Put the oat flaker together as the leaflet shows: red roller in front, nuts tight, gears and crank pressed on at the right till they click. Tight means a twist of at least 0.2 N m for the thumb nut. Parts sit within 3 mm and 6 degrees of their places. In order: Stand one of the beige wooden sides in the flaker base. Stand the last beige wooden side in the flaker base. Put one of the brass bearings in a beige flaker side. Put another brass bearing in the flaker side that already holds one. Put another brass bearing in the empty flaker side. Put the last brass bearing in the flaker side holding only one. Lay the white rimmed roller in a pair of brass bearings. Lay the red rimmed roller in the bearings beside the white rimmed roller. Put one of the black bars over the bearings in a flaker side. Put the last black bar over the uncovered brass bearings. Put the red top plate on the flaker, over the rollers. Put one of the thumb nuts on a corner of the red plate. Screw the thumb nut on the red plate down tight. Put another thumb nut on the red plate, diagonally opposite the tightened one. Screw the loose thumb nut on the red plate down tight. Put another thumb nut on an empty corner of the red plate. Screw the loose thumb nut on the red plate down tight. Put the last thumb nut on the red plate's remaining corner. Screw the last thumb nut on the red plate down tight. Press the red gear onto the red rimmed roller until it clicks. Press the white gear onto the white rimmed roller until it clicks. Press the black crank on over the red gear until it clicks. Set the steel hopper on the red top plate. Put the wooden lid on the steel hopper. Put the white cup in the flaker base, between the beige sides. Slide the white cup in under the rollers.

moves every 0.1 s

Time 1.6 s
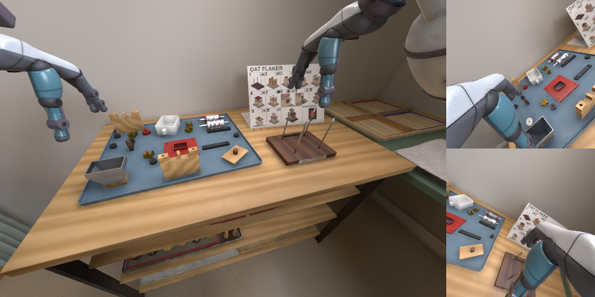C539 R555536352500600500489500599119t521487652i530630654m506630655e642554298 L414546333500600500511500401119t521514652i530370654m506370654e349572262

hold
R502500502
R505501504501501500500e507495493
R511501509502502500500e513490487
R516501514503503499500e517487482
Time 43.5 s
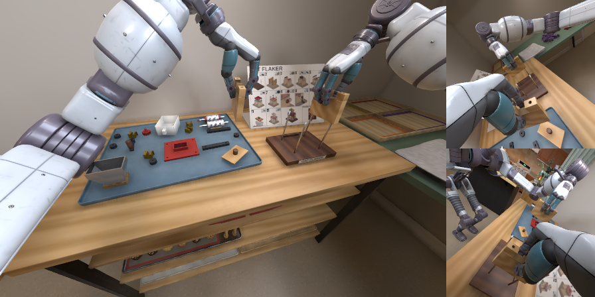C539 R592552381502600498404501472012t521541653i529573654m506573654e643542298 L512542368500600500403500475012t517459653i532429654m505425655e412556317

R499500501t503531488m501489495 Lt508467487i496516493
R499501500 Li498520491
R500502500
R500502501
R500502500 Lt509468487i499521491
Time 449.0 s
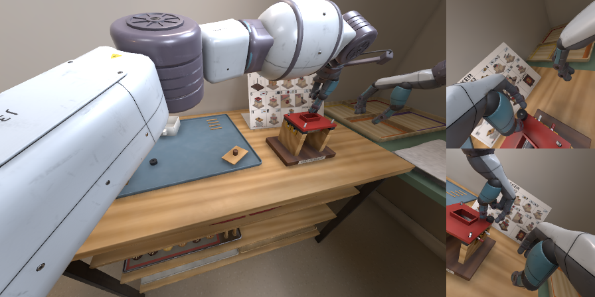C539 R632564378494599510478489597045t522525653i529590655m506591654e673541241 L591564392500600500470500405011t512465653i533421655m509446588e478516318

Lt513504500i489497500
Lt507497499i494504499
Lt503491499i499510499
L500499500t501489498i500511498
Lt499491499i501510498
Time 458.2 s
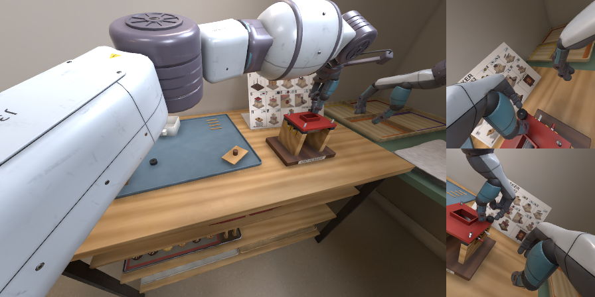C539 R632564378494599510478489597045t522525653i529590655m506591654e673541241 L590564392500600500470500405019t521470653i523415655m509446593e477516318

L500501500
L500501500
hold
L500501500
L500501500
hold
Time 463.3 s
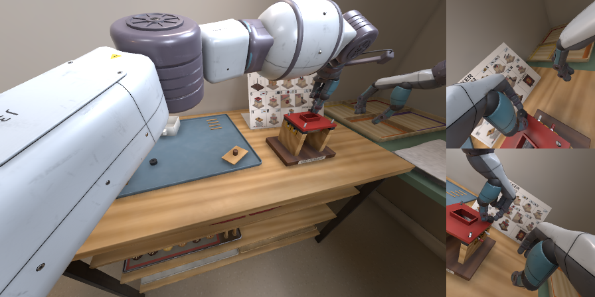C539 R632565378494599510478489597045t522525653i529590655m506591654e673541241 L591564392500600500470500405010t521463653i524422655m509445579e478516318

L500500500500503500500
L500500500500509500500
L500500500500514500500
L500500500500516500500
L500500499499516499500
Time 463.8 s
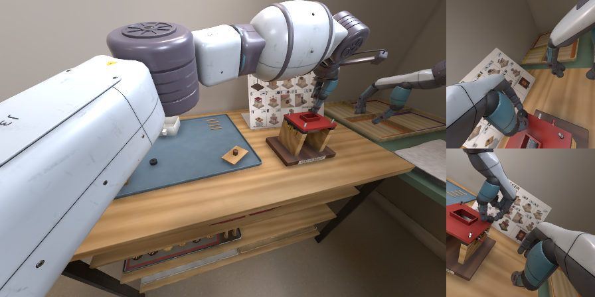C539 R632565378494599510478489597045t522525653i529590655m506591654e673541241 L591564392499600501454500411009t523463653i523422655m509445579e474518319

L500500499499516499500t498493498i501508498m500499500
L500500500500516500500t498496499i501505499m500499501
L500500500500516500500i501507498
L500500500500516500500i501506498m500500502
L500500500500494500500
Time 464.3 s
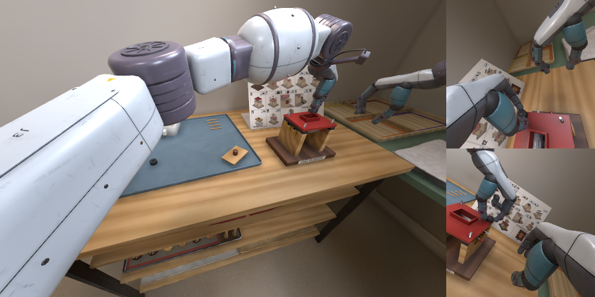C539 R632565378494599510478489597045t522525653i529590655m506591654e673541241 L591564392499600501430500428010t523463653i523422655m509444580e472524321

Lt497496499m500501502
hold
hold
hold
L500500500t500498499i500503499
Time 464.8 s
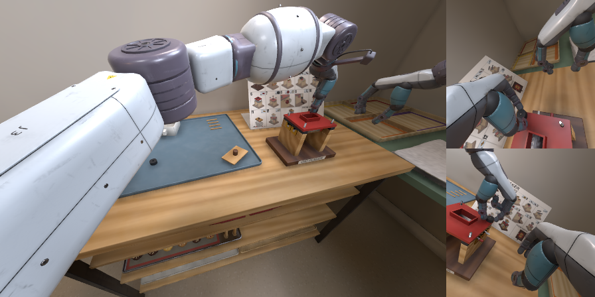C539 R632565378494599510478489597045t522525653i529590655m506591654e673541241 L591564392499600500438500421009t520463653i523422655m509445582e472523320

Lt500499500i500499500
Lt500501500
Li500499500
Lt500501500i500499500
Lt500502500i500499500
Lt500502500i500498500
Lm500500501
Lt501500500m500499504
Lm500500507
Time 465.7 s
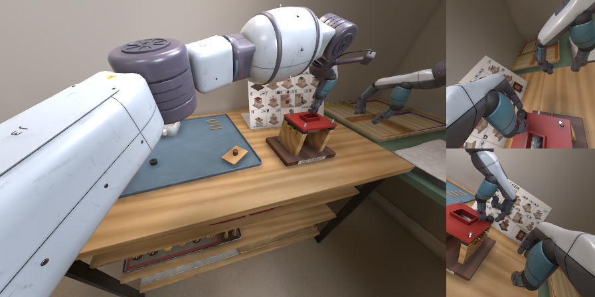C539 R632565378494599510478489597045t522525653i529590655m506591654e673541241 L591564392499600500438500421015t520466653i523418655m509445584e472523320

Lm500500504
Lm500500503
Lm499500503
hold
Lm500500503
Lm500500503
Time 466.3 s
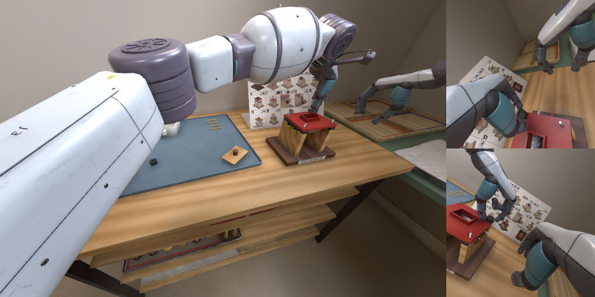C539 R632565378494599510478489597045t522525653i529590655m506591654e673541241 L591564392499600500438500421014t521466653i523418655m509445591e472523320

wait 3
L500500500500499500500
L499500500500498500500
hold
L500500500
hold
hold
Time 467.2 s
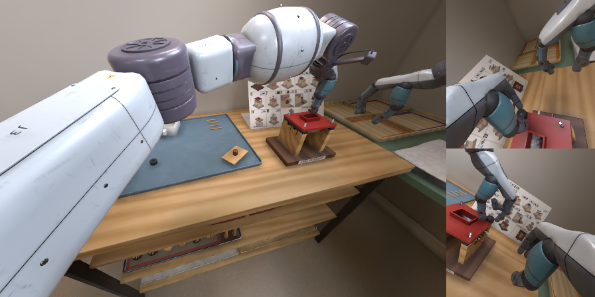C539 R632565378494599510478489597045t522525653i529590655m506591654e673541241 L591564392499600500440500420014t521466653i523418655m508446593e472522320

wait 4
Lt500496500i500504500
Lt500494500i500506500
hold
Lt500499499i500502499
Lt501495498i501506498m500500499
Lt501491497i501509497m500501496
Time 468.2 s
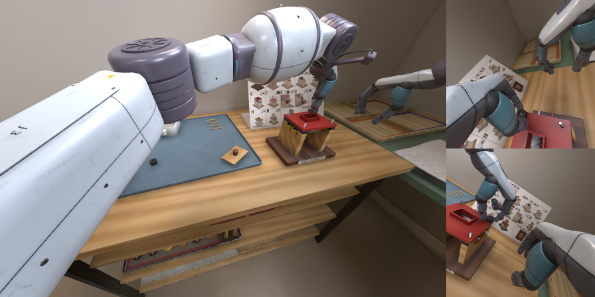C539 R632565378494599510478489597045t522525653i529590655m506591654e673541241 L591564392499600500440500420009t521463653i523421655m508445592e472522320

Lt502489497i502511497
Lm500500496
Lt501490498m500500496
Lm500500496
Lm500500496
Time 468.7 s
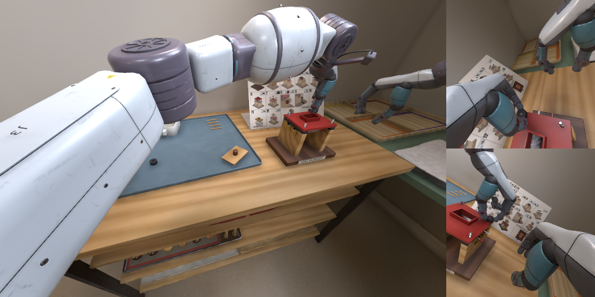C539 R632565378494599510478489597045t522525653i529590655m506591654e673541241 L591564392499600500440500420008t521462653i524422655m509446585e472523320

hold
Lm500500496
hold
Lm500500496
hold
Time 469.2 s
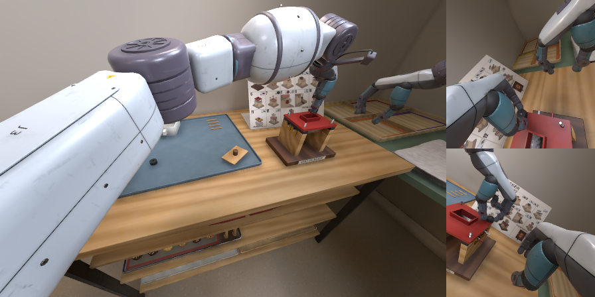C539 R632565378494599510478489597045t522525653i529590655m506591654e673541241 L591564392499600500440500420008t521462653i524422655m509446580e472522320

Lm500499498
hold
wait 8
L500499500500502500500
L500500500500506500500
L500500500500509500500
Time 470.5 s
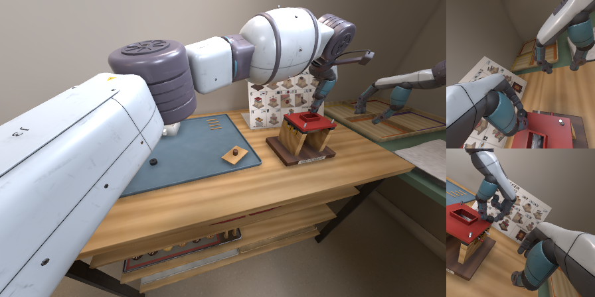C539 R632565378494599510478489597045t522525653i529590655m506591654e673541241 L591564392499600501435500424009t522462653i524422655m509445579e472523321

L500500500500510500500
L500500500500510500500
L501499500500510500500
L501500500499508500500
L500500499499506500500
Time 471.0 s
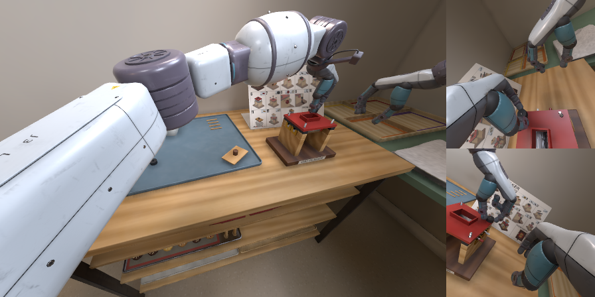C539 R632565378494599510478489597045t522525653i529590655m506591654e673541241 L591564392499600500424499435009t524463653i523422655m509445579e472527321

L500500499500504500500t497490497m500499500
L500500500500500500500
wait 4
Lt496491498
Lt498496499i501505499
Lt500501500i500499500
hold
Lt500501500i500499500
hold
Lt500501500i500499500
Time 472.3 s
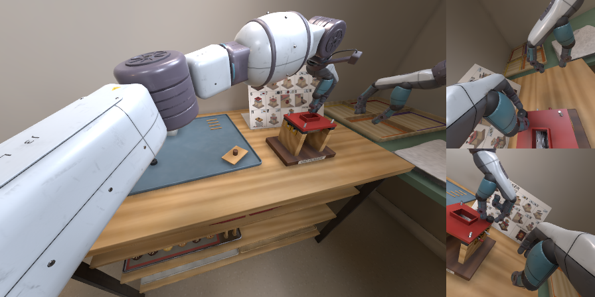C539 R632565378494599510478489597045t522525653i529590655m506591654e673541241 L591564392499600500424499435013t524465653i523419655m509444579e472527321

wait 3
Lt499501500m500501505
Lt498501500m500500507
Li500499500m500502509
Lt498500500m500499505
Lm500500503
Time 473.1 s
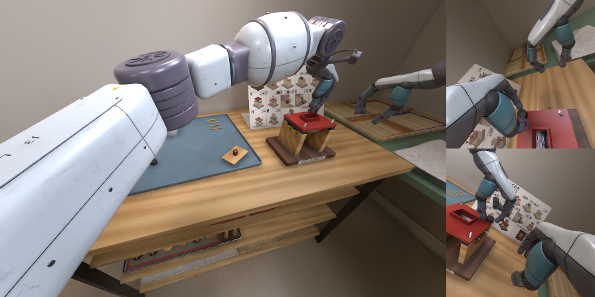C539 R632565378494599510478489597045t522525653i529590655m506591654e673541241 L591564392499600500424499435014t522466653i523418655m509446588e472527321

Lt499500500m500500503
Lm500500503
Lm500500503
Lt499504500i499497500m500500502
L501500499t500505500i499496500m500500502e500493499
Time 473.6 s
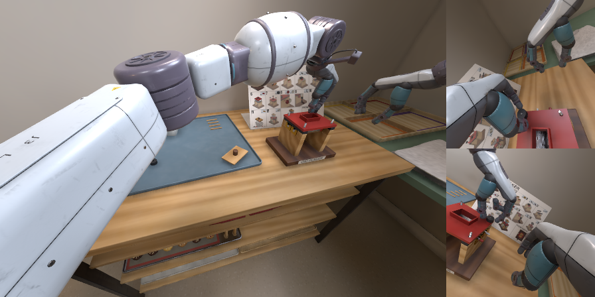C539 R632565378494599510478489597045t522525653i529590655m506591654e673541241 L591564392499600500424499435015t522466653i523417655m509445591e472527321

hold
Lt500502500m500500501
hold
Lt500498500i500502500
Lt500494500i501505500
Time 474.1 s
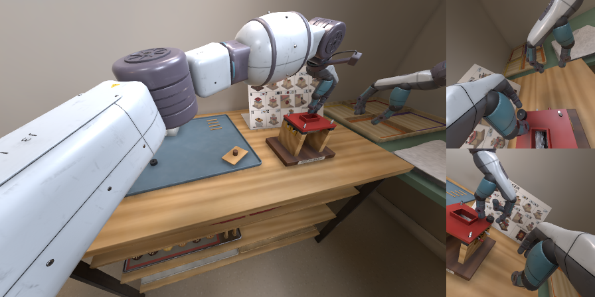C539 R632565378494599510478489597045t522525653i529590655m506591654e673541241 L591565392499600500424499435020t521470653i522414655m509445593e472526321

Li501506500
Lt500495500i501506500
Lt500496500i501506500
Lt500495500i500501500
Lt500495498i500506498
Lt501487496i502515495m500500496
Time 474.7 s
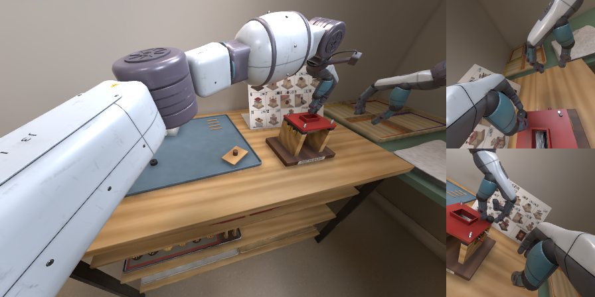C539 R632565378494599510478489597045t522525653i529590655m506591654e673541241 L591565392499600500424499435010t522464654i523420655m509445593e472526321

Lt502479493i504523492
Lt502478493i504523492m500501496
Lt502478493m500500496
Lm500500496
Lm500500496
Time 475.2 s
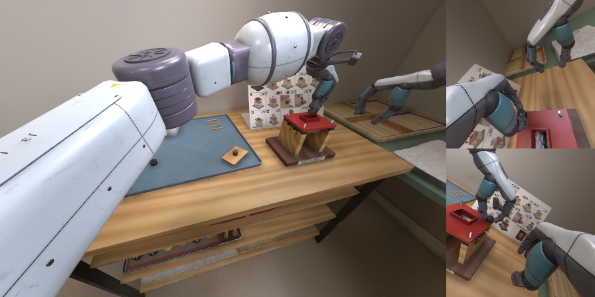C539 R632565378494599510478489597045t522525653i529590655m506591654e673541241 L591565392499600500424499435008t522462653i524422655m509445587e472526321

Lm500500496
hold
Lm500500496
hold
Lm500499497
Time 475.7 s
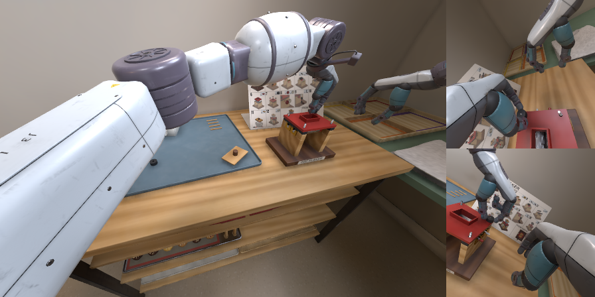C539 R632565378494599510478489597045t522525653i529590655m506591654e673541241 L591565392499600500424499435008t522462653i524422655m509445581e472526321

hold
hold
L500499500500501500500
L500499500500503500500e499495499
L500499500500504500500
L500499500500504500500e500494499
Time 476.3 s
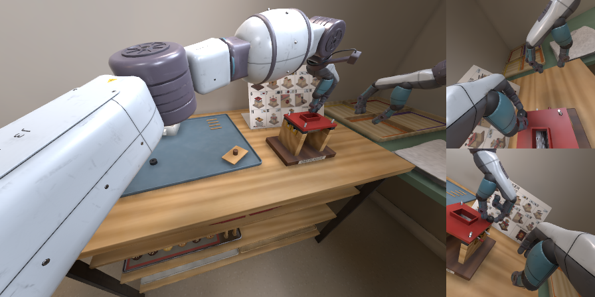C539 R632564377494599510478489597045t522525653i529590655m506591654e673541241 L591564392499600500422500438009t523462653i524422655m509444579e472524321

L500499500500503500500
L499499500500503500500
L500500500500504500500
L500500500500504500500
L500500500500504500500
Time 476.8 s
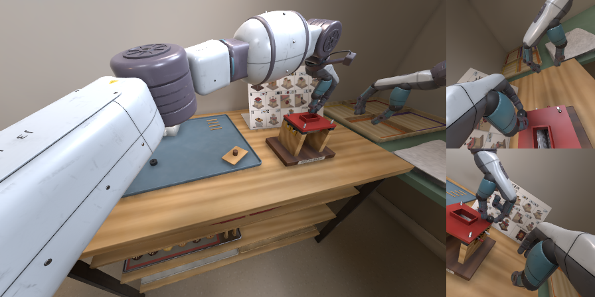C539 R632565378494599510478489597045t522525653i529590655m506591654e673541241 L591565392499600501418500443009t523462653i524422655m509444579e472525321

L500500500500504500500
L500499500500504500500
L499499500500504500500t499478493
L499499500500504500500
L500499500500504500500
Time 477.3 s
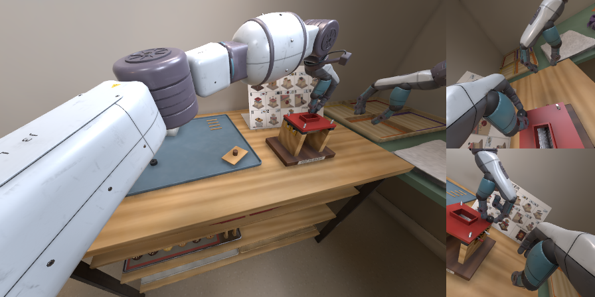C539 R632565378494599510478489597045t522525653i529590655m506591654e673541241 L591565392499600501414500448009t524462653i523422655m509444579e472526321

L500500500499504500500
L500500501499504500500
L499500501500503500500e502498500
Re500502500 L499500501500503500500
L499500501500504500500t498478493e501493499
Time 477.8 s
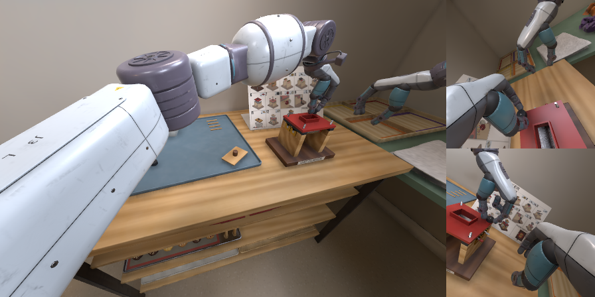C539 R632565378494599510478489597045t522525653i529590655m506591654e673541241 L591565392499600501411500454008t524462653i524423654m509444579e473527321

L499500501500504500500
L499500501500504500500
L498500502500504500500
L498500502500504500500
L499500502500503500500
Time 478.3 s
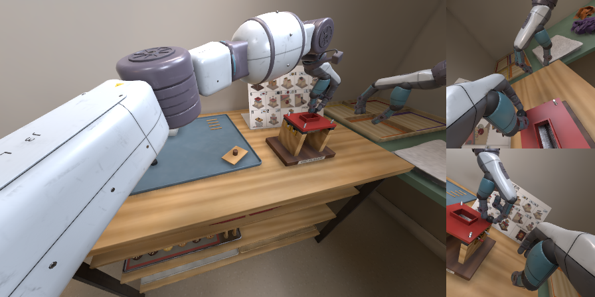C539 R632565378494599510478489597045t522525653i529590655m506591654e673541241 L591564392499600501408500460008t524462653i524423654m509444579e474526321

L499500502500503500500
L499500502500504500500t496478493
L499500502500504500500
L499500502500504500500
hold
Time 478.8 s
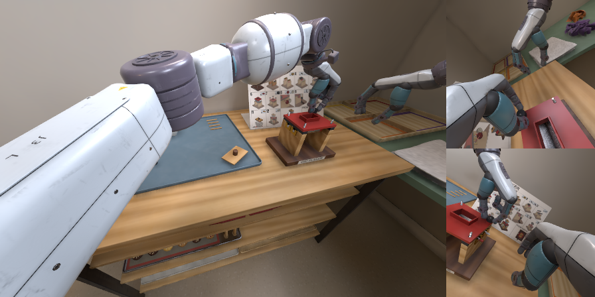C539 R632565378494599510478489597045t522525653i529590655m506591654e673541241 L591564392500600501406500466008t524462653i524423654m509444579e475527321

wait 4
Lt495478493i504522493
L499500503
hold
L499500503500501501500
hold
hold
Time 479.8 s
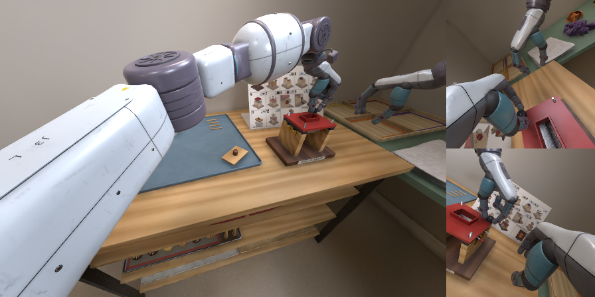C539 R632565378494599510478489597045t522525653i529590655m506591654e673541241 L591564392499600500406499467008t524463653i525424655m509444579e476527321

Lt494478492
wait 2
L498500503500502500500
L498500503500504500500e501498498
L498500503500504500500
L498500503500504500500e504496499
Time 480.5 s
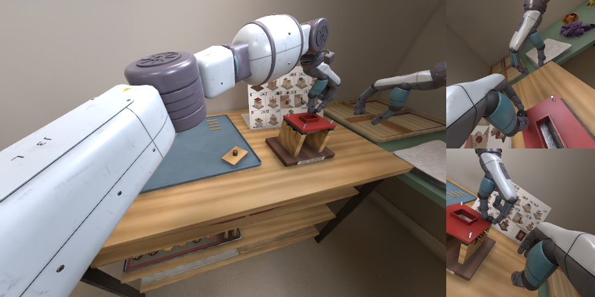C539 R632565378494599510478489597045t522525653i529590655m506591654e673541241 L591565392499600501404500471008t524463653i525424655m509444579e476527321

L499501503500505500500
L499500503500505500500e505495498
L499500503500505500500
L499500502500504501500
L499501502500503501500
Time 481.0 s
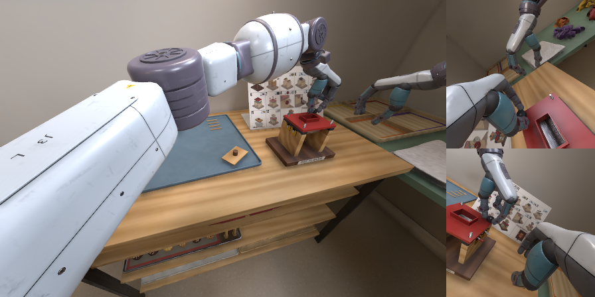C539 R632565378494599510478489597045t522525653i529590655m506591654e673541241 L591565392499600500402499478008t525463653i525424655m509444579e478526320

L499500503
Lt493478493i503521492
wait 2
L499500503500502500500
L498500503500504500500
L498500503500505500500
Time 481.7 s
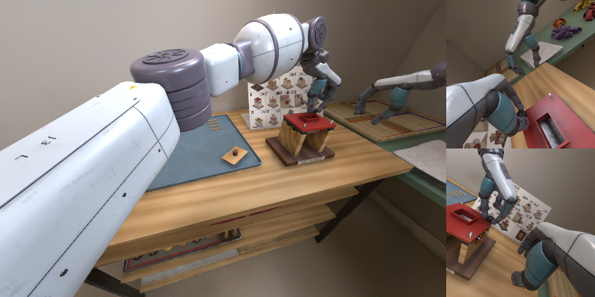C539 R632565378494599510478489597045t522525653i529590655m506591654e673541241 L591565392499600500402499481008t525463653i525424655m509444579e479526320

L498500503500505500500
L499500503500504500500t492478492
L499500503500504500500
L499500503500505500500
L499501503500505500500
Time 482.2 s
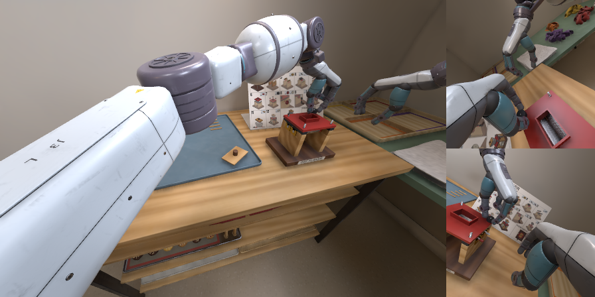C539 R632565378494599510478489597045t522525653i529590655m506591654e673541241 L591565392500600500401500488008t525463653i525424655m509444579e482527319

hold
hold
hold
L500501501500500500500
hold
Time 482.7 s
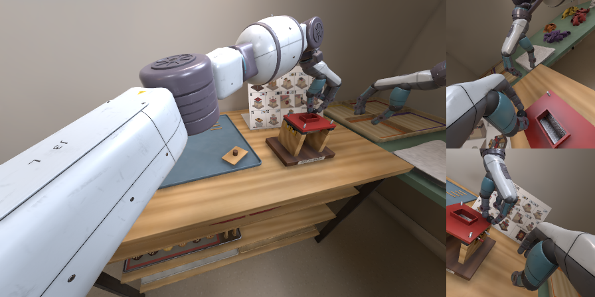C539 R632565378494599510478489597045t522525653i529590655m506591654e673541241 L591565392500600500401500490009t524463653i525424655m509444579e483528319

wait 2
L500500500500500500500
hold
L500501501
hold
Lt495484495i502515495
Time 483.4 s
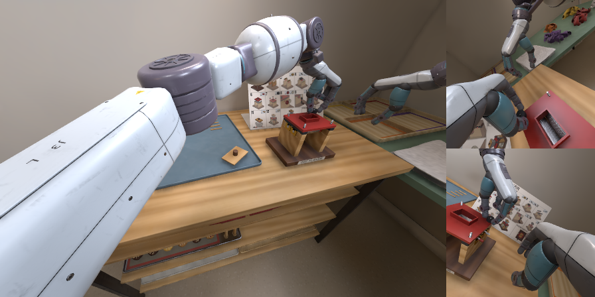C539 R632565378494599510478489597045t522525653i529590655m506591654e673541241 L591565392500600500401500489009t523463653i525424655m509444579e482528319

Lt498495499i500505499
Lt500501500i500499500
hold
hold
Lt500501500i500499500
L500500500t500503500i500497500
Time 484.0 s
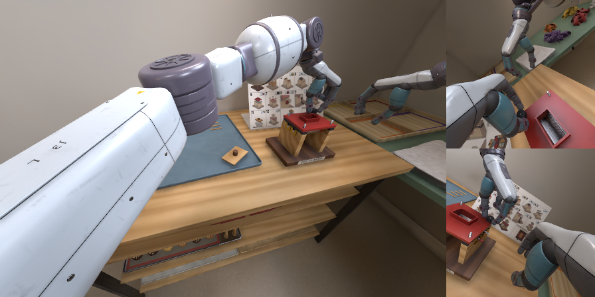C539 R632565378494599510478489597045t522525653i529590655m506591654e673541241 L591565392500600500401500489012t523465653i525422655m509444579e482528319

Lt499507500i499492500m500501505
Lt499506500i498493500m500500507
Lt499502500m500500507
Lm500500507
Lm500501506
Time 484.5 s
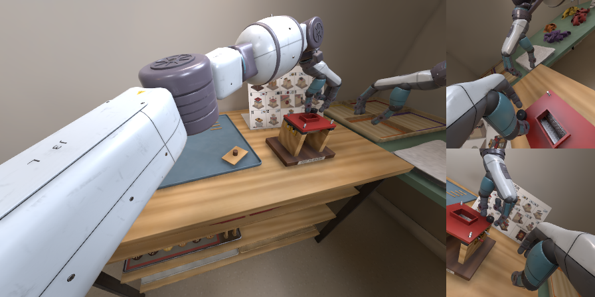C539 R632565378494599510478489597045t522525653i529590655m506591654e673541241 L591565392500600500401500490021t522471653i523414655m509445587e482528319

Lm500500503
Lm500500502
Lm500500502
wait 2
L499500501500499500500
L499499502501497501500
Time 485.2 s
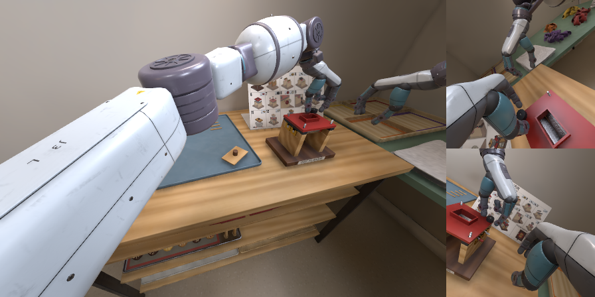C539 R632565378494599510478489597045t522525653i529590655m506591654e673541241 L591565392500600500401500488020t522470653i523414655m509446592e482528319

L499500502501493501500
L500500501500489500500
L499500501500485500500
L499500501500483500500
L500499500500482499500
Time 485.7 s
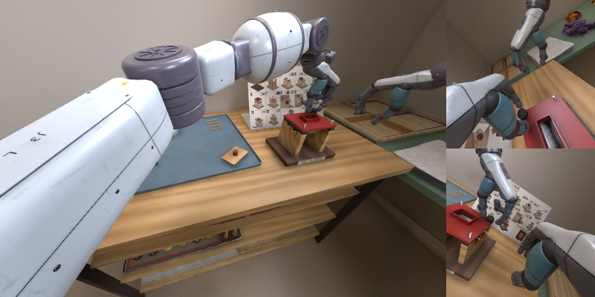C539 R632565378494599510478489597045t522525653i529590655m506591654e673541241 L591565393499600500405499468020t522470653i523414655m509446592e476525320

L500500500500482499500e487484501
L500500499500482500500
L500500500501482500500
L500500500500482500500
L499500500500483500500
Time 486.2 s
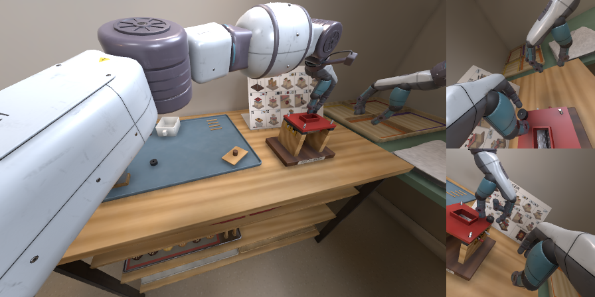C539 R632565378494599510478489597045t522525653i529590655m506591654e673541241 L590565393499600500423499436020t522470653i523414655m509446592e472517319

L499500500500484500500e499495499
L500500500501487500500
L501500500500491500500
L501499500500494500500
L500500499
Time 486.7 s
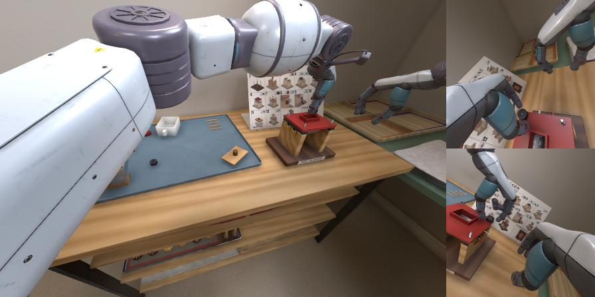C539 R632565378494599510478489597045t522525653i529590655m506591654e673541241 L590565393500600500437499423020t522470653i523414655m509446592e472514319

hold
hold
hold
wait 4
L500500499t499498500i500503500
Lt499495500i500506500
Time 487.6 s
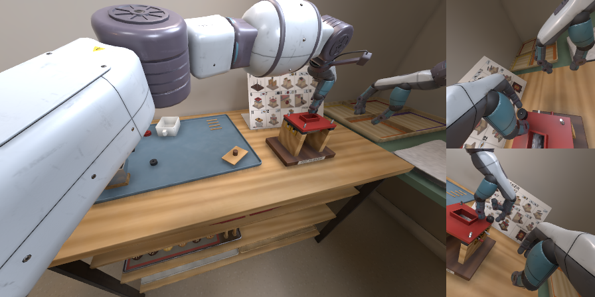C539 R632565378494599510478489597045t522525653i529590655m506591654e673541241 L590565393499600500436499423020t522470653i523414655m509446592e472514319

hold
Lt500495500i501506500
Lt500496500i501506500
Lt500496500i500501500
Lt500496500
Lt500495499i501509498
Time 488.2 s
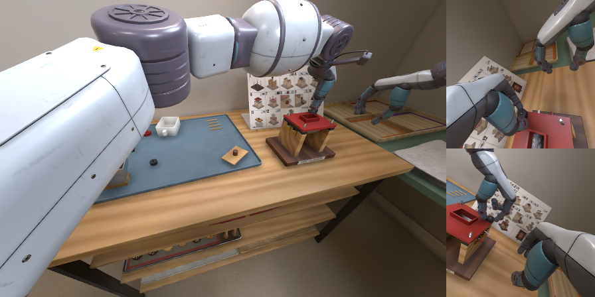C539 R632565378494599510478489597045t522525653i529590655m506591654e673541241 L590565393499600500436499423009t521462654i523420655m509445593e472514319

Lt502484495i504521494m500500497
Lt503473490i505531488m500501496
Lt504471489i506533487
Lt503470489m500500496
Lm500500496
Li506532487m500500496
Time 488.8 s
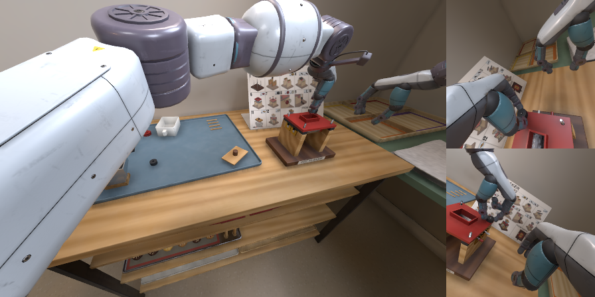C539 R632565378494599510478489597045t522525653i529590655m506591654e673541241 L590565393499600500436500423007t521461653i523423655m509446587e472514319

Lt504470489m500500496
hold
Lm500500496
hold
Lm500499497
